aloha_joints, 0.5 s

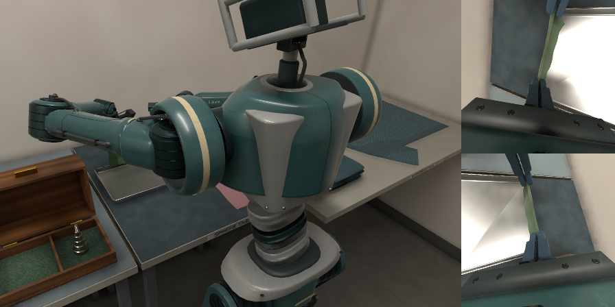R joints 71 6 -83 53 -100 43 -54, 635 73 97, 36 53 -77, 91 1 42, 4. L joints 87 36 -109 74 -96 44 -49, 633 203 95, 42 -17 -89, -91 0 -42, 3. Torso joints 475. Base. Camera -458 453 718, 71 -48 -51, -54 -84 5
[1.527, 0.630, -1.898, 1.296, -1.679, 0.774, -0.852, 0.03, 1.243, 0.103, -1.454, 0.926, -1.742, 0.759, -0.946, 0.04, 0.475, 0.000, 0.000, 0.000]

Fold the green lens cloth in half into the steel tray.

[1.475, 0.612, -1.906, 1.263, -1.705, 0.727, -0.846, 0.00, 1.196, 0.083, -1.461, 0.875, -1.741, 0.715, -0.989, 0.06, 0.475, 0.000, 0.000, 0.000]
